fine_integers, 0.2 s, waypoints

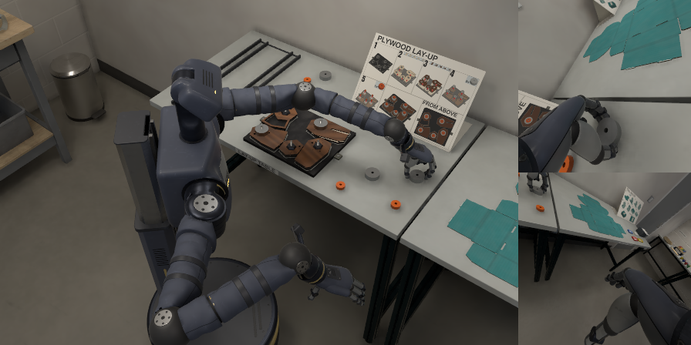R 382 -419 155, 0 0 -100, 100 0 0, 96, tips 15 -12 123, 21 106 124, 4 106 125, -13 107 122, -28 104 102. L 765 88 16, 0 0 -100, -100 7 0, 44, tips 15 -15 124, 24 -74 125, 6 -74 125, -10 -40 66, -21 -39 59. Base. Camera 182 -1124 1351, 3 69 -72, 100 -8 -4
38162,-41927,15498,-22209,-22211,11,9600,1494,-1207,12305,2110,10568,12423,396,10634,12532,-1254,10671,12162,-2815,10437,10222,76541,8802,1560,-21445,22953,-22,4391,1507,-1510,12434,2397,-7420,12522,580,-7381,12522,-955,-4024,6553,-2135,-3896,5882,0,0,0

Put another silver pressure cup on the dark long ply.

38114,-41926,15526,-22215,-22216,2,9600,1492,-1200,12307,2113,10562,12425,393,10631,12533,-1256,10666,12164,-2816,10434,10224,76521,8828,1543,-21445,22954,-24,2790,1607,-3309,12134,2297,-6520,12422,580,-6581,12322,-956,-4026,6303,-2029,-3868,5636,36,0,12
